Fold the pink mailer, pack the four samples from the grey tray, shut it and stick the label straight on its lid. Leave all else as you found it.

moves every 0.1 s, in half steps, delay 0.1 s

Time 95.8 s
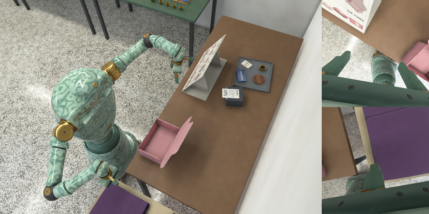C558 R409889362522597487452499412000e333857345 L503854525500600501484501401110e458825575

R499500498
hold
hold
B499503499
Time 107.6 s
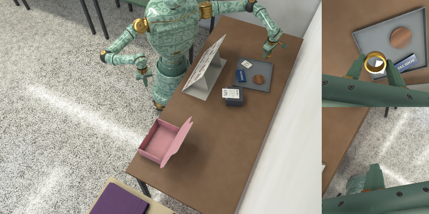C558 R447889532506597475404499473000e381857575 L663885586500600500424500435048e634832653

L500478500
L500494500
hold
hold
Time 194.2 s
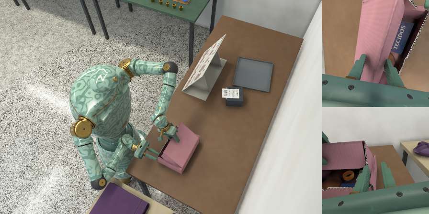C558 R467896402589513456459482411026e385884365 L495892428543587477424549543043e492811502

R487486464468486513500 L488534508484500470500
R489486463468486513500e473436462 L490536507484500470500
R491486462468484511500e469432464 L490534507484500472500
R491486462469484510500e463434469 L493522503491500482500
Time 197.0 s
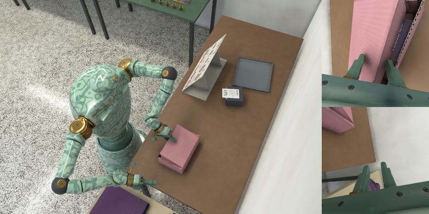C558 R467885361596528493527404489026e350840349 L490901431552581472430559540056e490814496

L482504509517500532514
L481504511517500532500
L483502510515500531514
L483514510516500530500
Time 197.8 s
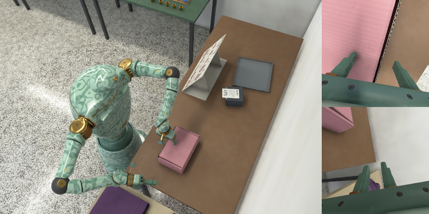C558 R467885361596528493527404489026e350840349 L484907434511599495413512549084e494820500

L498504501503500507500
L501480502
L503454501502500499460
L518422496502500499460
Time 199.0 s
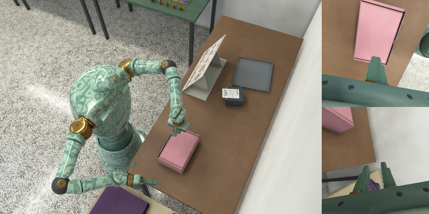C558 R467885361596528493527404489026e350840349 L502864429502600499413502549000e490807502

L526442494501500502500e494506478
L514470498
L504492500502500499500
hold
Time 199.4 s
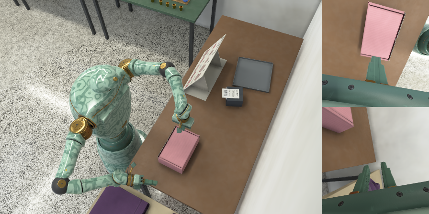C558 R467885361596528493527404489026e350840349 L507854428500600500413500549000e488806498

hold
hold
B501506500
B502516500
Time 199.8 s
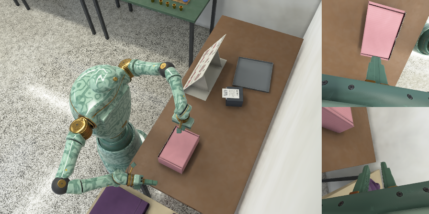C558 R467885361596528493527404489026e350840349 L507854428501600500413501549000e487806498

B503528501
B504540501
B506549501
B507557501
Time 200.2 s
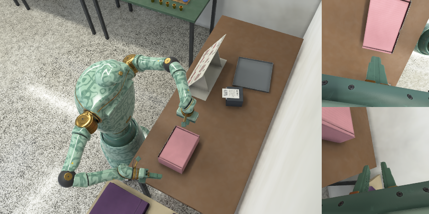C558 R475885372596528493527404489026e357840358 L515854439501600501413501549000e494806507

B507563501
B507566500
B507566501
B507565501
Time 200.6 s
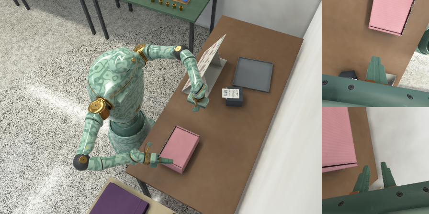C558 R491885394596528493527404489026e372840379 L531854462501600500413501549000e509806528

B507561501
B506555501
B505547501
B504538500
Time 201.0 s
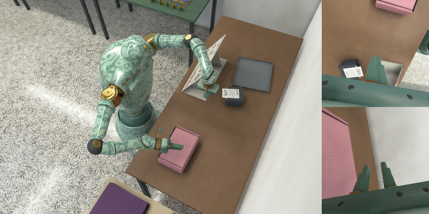C558 R506885415596528494527404489026e388840400 L546854482501600500412501548000e524806550

B503526500
B502514500
hold
hold
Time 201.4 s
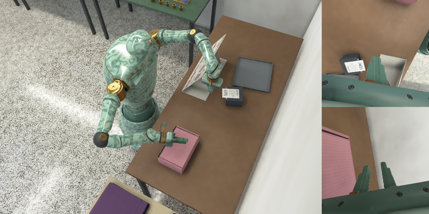C558 R512885423596528494527404489026e395840409 L552854490501600500412501548000e531806560

hold
hold
hold
R498500501
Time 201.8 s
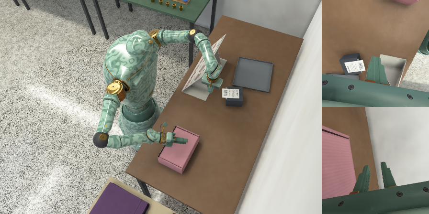C558 R512885423596528494527404489026e395840410 L552854490501600500412501548000e531806560

hold
hold
R503498507
R521494536500496500500
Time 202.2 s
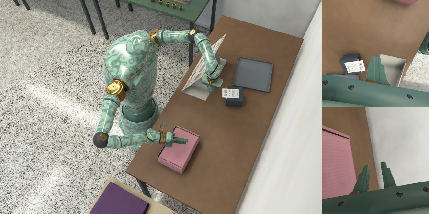C558 R511885423596528494527404489026e395840410 L552854490501600500412501548000e531806560

R544488570500492500500
R557488588500490500500
R560490591500490500500e594488498
R557496590500488500500e597486504
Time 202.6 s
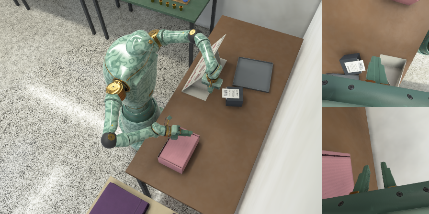C558 R521883437596528499528404491026e406839408 L552854490501600500412501548000e531806560

R557498588500488500500
R554506587500490500500
R552510588500490500500
R554514587500490500500e590510529
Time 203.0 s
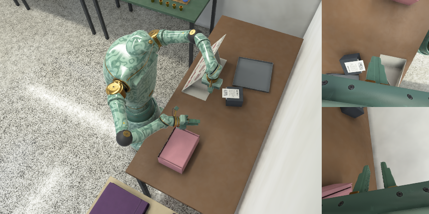C558 R533884456596528507529404493026e427838410 L552854490501600500412501548000e531806560

R556516587500490500500e589510534
R556518587500490500500e588516543
R556520587500490500500e580518544
R554520587500488500500e576520550
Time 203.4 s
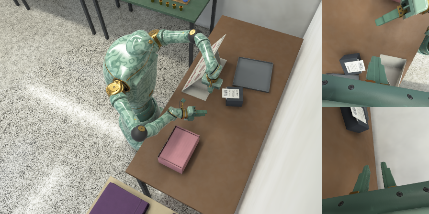C558 R547888476595528515529404495026e450842420 L552854490501600500412501548000e531806560

R554520587499488498500e575520558
R553520586499490498500
R553520586500490500500
R553520586500490500500
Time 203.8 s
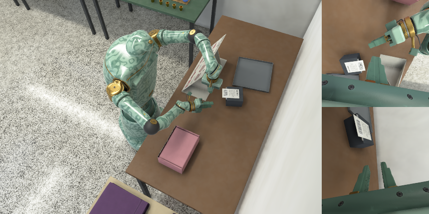C558 R557892492594528521529404497026e462845430 L552854490501600500412501548000e531806560

R554518583500490500500e554516570
R542514567500490500500
R529510548498490501500
R514506525
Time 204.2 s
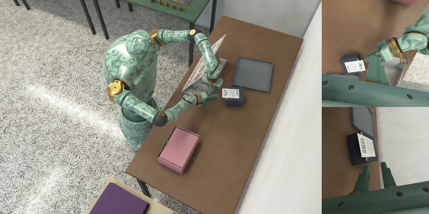C558 R568896509592528528529404499026e473849443 L552854490501600500412501548000e531806560

R503500507500498500500
hold
hold
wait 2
R505518520505486491500
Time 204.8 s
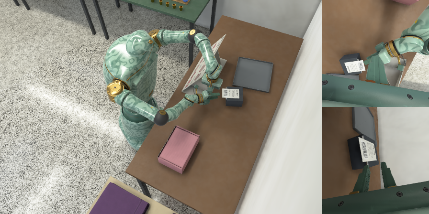C558 R569897510591528530529404500026e475850446 L552854490501600500412501548000e531806560

R510536540508474485500
R507542539507474486500
R505528531505480487500
R504520527506482489500
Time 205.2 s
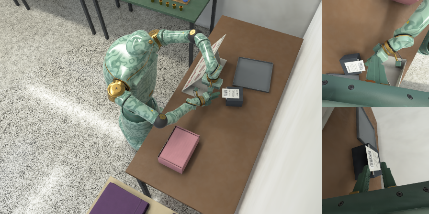C558 R571903518587517546520402500026e472867449 L552854490501600500412501548000e531806560

R505520524505484491500
R512520516503490492500e477572540
R520520510501496497500e499532540
R527514510499496498500e524486533
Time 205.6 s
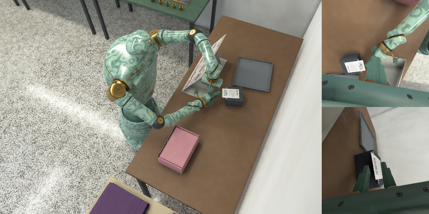C558 R574908522584512553515401498026e468880457 L552854490501600500412501548000e531806560

R527508512501496497500e538464533
R526506508e532468531
R523500502e523476527
R515498500e515486517
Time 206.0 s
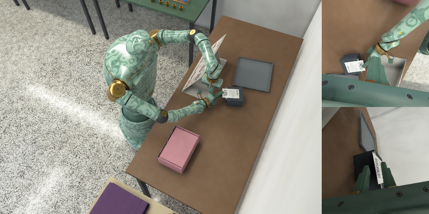C558 R579909523583511555514401498026e474875462 L552854490501600500412501548000e531806560

R506498499499500498500e506494508
Re501500502
R499498498500500500500
hold
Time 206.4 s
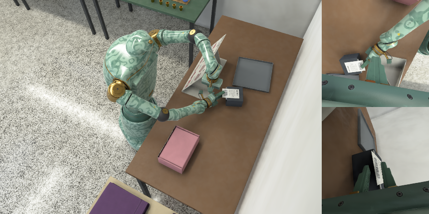C558 R581909523583510555514401498026e476873464 L552854490501600500412501548000e531806560

R500498500500500500474
hold
hold
R498506501
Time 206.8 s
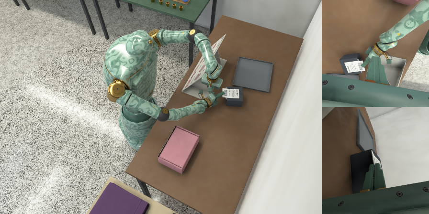C558 R581908523583510555513401499000e476872464 L552854490501600500412501548000e531806560

hold
R498500501
R496492502
R495480503
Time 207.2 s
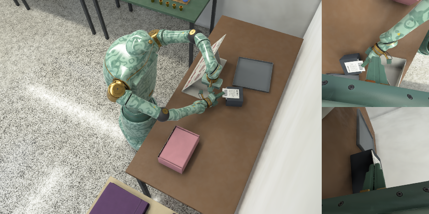C558 R581908523583510555513401498000e476873464 L552854490501600500412501548000e531806560

R492464502
R491456500
R489454496e479518474
R487454500e464554490
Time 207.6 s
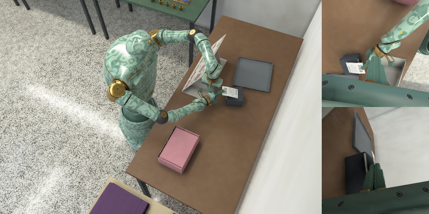C558 R579901523583511555514401499000e474873460 L552854490501600500412501548000e531806560

R484452499500498500500e454578510
R474454486500502500500e444586517
R463454469501508497500e441574510
R453460456501512497500e438562500
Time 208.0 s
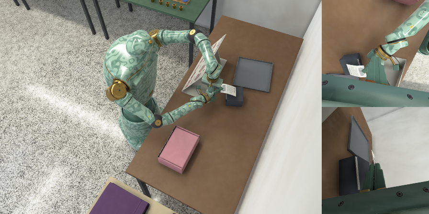C558 R575891521583511554514401499000e465886460 L552854490501600500412501548000e531806560

R441472450500514496500e431558494
R433484445500516496500
R430492444501516497500
R431494446501514497500
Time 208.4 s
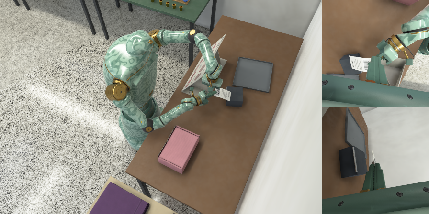C558 R560886508589510544512401498000e446902459 L552854490501600500412501548000e531806560

R431496446500514496500
R430496444500514496500 L496510495
R430494444500514496500e419534516 L486540484e511532490
R431494446501514497500e420534533 L477566475
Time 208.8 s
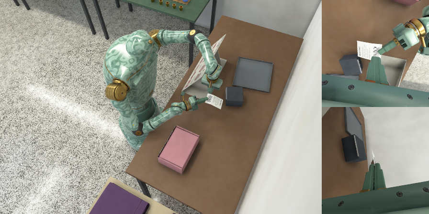C558 R547886497593508535509400498000e434908458 L551856489501600500412501548000e531807559

R431496446501516497500e421530534 L476578472
R437496450500516496500e427524538 L476572472
R448496460500514496500e444520546 L480554476
R466496474501512497500e462514546 L486536484
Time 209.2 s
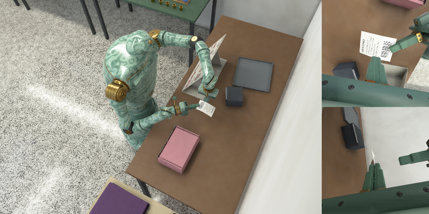C558 R533885485597506524507400497000e417914465 L546871483501600501412500548000e533816555

R484496490
hold
L500500500
hold
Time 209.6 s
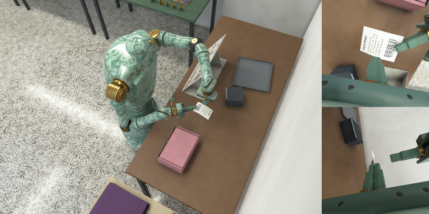C558 R530885482598506520506400497000e412915471 L545875481501600500412501548000e533818553

hold
hold
R499498503
R500498504
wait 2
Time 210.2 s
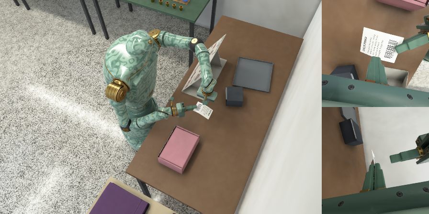C558 R530885483598506520506400496000e412915471 L545875481501600500412501548000e533818553

hold
B500499500
B499493500
B498484500
B497475500
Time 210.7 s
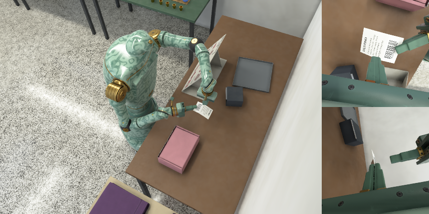C558 R530885482598506520507400497000e411915468 L544875480501600500412501548000e531818551

B497466500
B496458500
B495452500
B494448500
